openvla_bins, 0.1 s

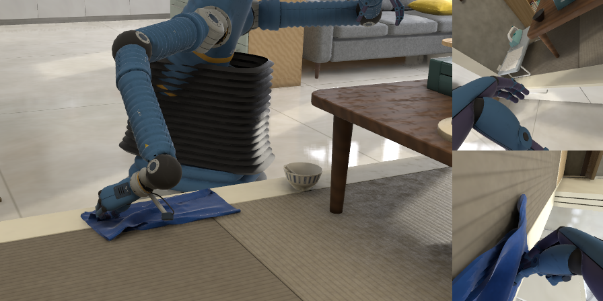R -302 170 1771, -32 43 85, -90 14 -41, 1, tips 15 25 145, 16 49 140, 6 34 76, -9 34 61. L 543 -466 2426, -3 95 32, -94 -13 31, 116, tips 15 27 139, 23 -111 142, 6 -111 142, -10 -112 137. Camera 749, 2 -95 -32

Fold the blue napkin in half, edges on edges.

128 127 128 123 128 127 0 128 128 128 128 128 128 128 128 128 128 128 128 128 128 128 128 128 128 255 128 128 128 128 128 128 128 128 128 128 128 128
